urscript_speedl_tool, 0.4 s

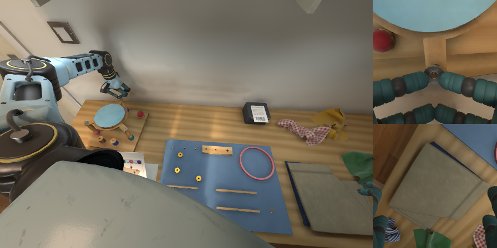R 542 430 5, 0 100 0, -52 0 85, 112, tips 19 -66 131, 19 66 131, -19 66 131, -19 -66 131. L -362 575 552, 0 100 0, -97 0 24, 8, tips 19 11 109, 19 -13 109, -19 -6 108, -19 6 108. Base. Head 29 57. Camera 712, 0 84 54, 100 0 0

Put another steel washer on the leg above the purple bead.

speedl(in_tool([0.000, 0.000, 0.000, 0.00, 0.00, 0.00]), a=5) # right
rq_move(0) # right
set_thumb([0.000, 0.000, 0.000]) # right
set_index([0.000, 0.000, 0.000]) # right
set_middle([0.000, 0.000, 0.000]) # right
set_ring([0.000, 0.000, 0.000]) # right
speedl(in_tool([-0.005, 0.003, 0.009, 0.00, 0.00, 0.00]), a=5) # left
rq_move(255) # left
set_thumb([0.000, 0.000, 0.000]) # left
set_index([0.000, 0.000, 0.000]) # left
set_middle([0.000, 0.000, 0.000]) # left
set_ring([0.000, 0.000, 0.000]) # left
set_base([0.000, 0.000, 0.000])
set_head([0.00, 0.00])
